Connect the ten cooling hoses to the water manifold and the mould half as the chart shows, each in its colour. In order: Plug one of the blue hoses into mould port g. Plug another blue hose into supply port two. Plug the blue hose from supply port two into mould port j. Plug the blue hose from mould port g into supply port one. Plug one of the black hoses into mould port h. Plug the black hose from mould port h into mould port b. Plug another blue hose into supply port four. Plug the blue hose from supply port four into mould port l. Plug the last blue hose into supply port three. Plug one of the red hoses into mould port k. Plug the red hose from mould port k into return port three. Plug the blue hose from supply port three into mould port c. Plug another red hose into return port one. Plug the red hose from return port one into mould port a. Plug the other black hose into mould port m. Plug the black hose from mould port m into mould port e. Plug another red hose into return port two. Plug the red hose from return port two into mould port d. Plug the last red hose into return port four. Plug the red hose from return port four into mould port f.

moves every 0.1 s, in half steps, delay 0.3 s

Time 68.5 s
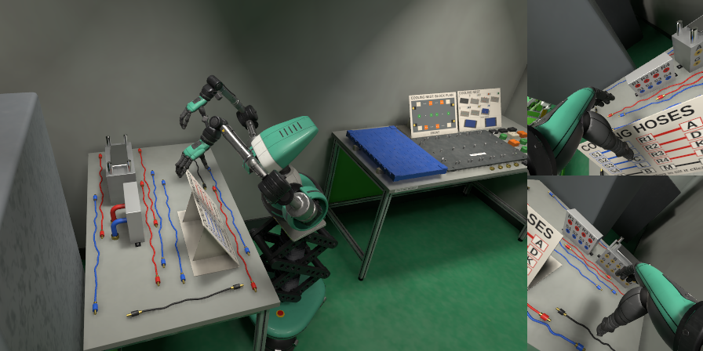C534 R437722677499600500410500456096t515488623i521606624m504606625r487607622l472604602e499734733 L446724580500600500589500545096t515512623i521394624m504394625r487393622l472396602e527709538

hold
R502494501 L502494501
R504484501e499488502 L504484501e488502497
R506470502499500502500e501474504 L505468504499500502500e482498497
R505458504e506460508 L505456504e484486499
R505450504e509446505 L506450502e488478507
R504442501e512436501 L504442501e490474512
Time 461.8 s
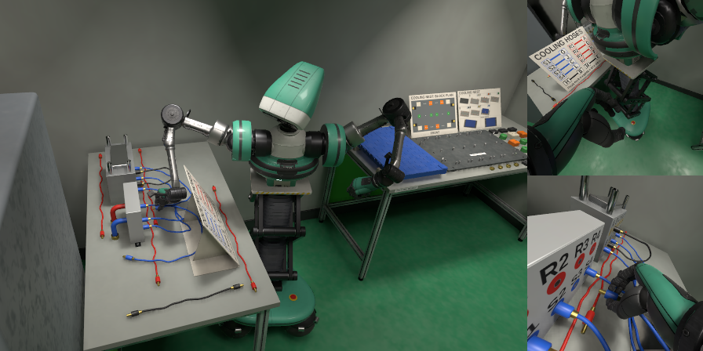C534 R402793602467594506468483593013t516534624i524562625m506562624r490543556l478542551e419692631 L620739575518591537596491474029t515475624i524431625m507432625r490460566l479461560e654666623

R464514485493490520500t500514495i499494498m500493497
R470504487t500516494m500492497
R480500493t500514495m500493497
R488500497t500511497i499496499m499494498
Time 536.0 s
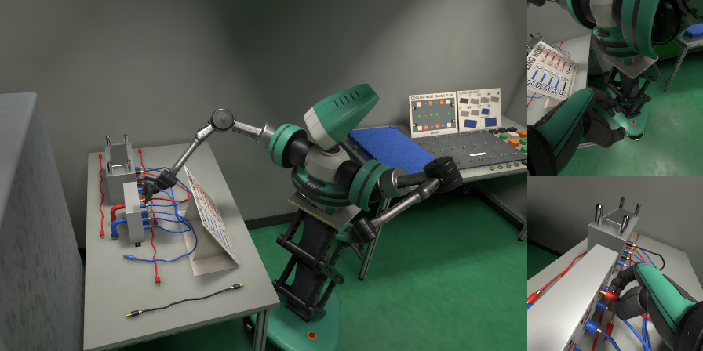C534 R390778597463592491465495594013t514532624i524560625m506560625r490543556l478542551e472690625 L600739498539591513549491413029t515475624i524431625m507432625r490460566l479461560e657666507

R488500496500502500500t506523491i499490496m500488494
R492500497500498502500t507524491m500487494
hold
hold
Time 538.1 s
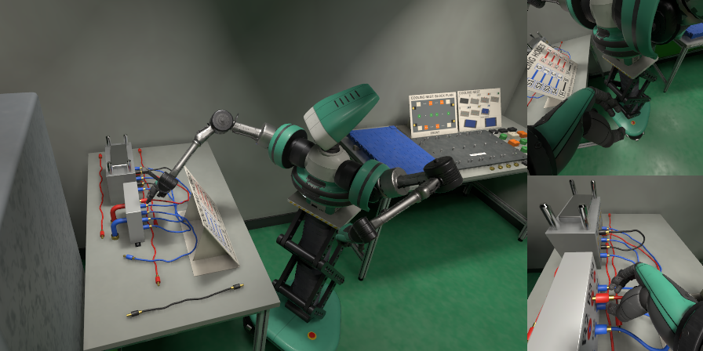C534 R394779599444583492508515599023t514527624i524565625m507566625r490542558l478541553e471691625 L600739498539591513549491413029t515475624i524431625m507432625r490460566l479461560e657666507

Rr500500502l500500502
R500500500500500500500r500500502l500500502
Ri500501500r500500502
Rt500502500i500499500m500498500r500500503l500501502
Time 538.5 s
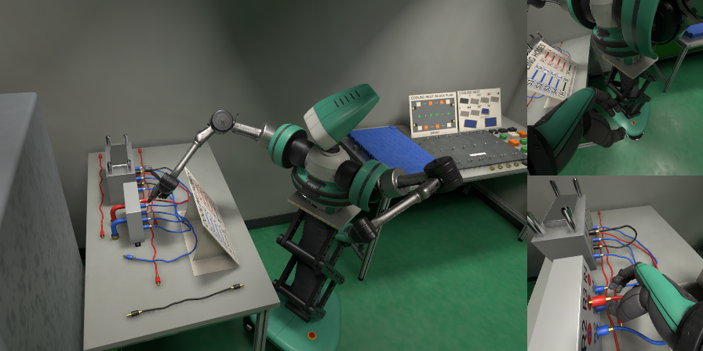C534 R395779599442581494514518597023t515527624i524565625m506567625r490540562l479538557e471691625 L600739498539591513549491413029t515475624i524431625m507432625r490460566l479461560e657666507

Rt500504500i500497500m500496500
Rt500504500m500496500
Rt500504500i500497500m500496500
Rt500499500i500497500m500496500
Ri500497500m500496500
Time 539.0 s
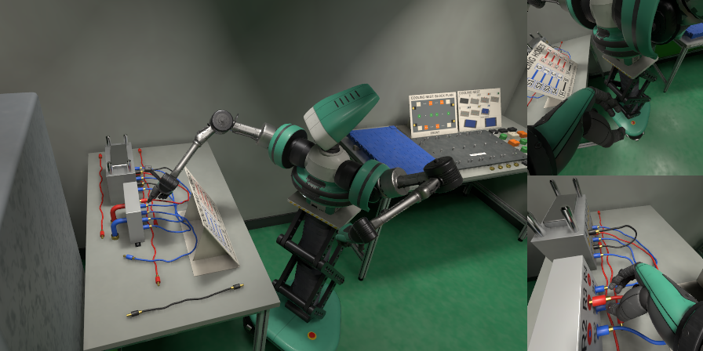C534 R395779599441581494514518597019t515530624i524564625m506564625r490540566l478539559e471691625 L600739498539591513549491413029t515475624i524431625m507432625r490460566l479461560e657666507

Ri500497500m500496500
Ri500496500m500495500
Rm500495500
Ri500496500m500495500
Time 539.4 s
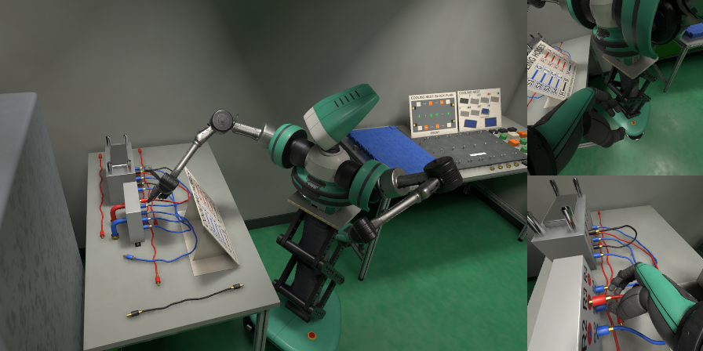C534 R395779599441581494514518597015t515530624i524560625m506559625r490540566l478539559e471691625 L600739498539591513549491413029t515475624i524431625m507432625r490460566l479461560e657666507

Ri500496501m500495500
Rm500494500
Ri500495500m500494499
Ri500493499m500493499
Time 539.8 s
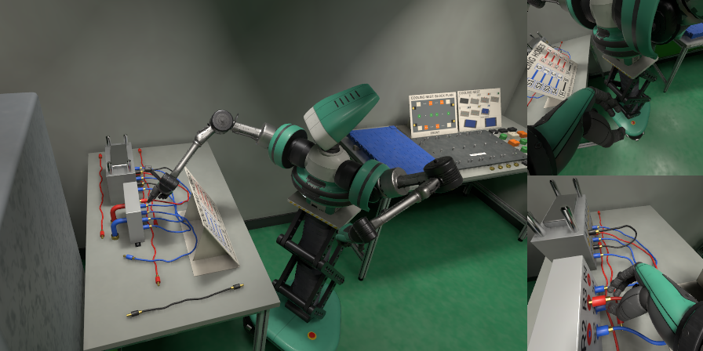C534 R396779600441581494514518597012t515528624i524555625m506555626r490540566l478539559e471691625 L600739498539591513549491413029t515475624i524431625m507432625r490460566l479461560e657666507

Ri500493499
Rt501507499i499498499m499496498
Rt501513498i498497499m499494497r500500498l501500499
Rr500500497l501500497
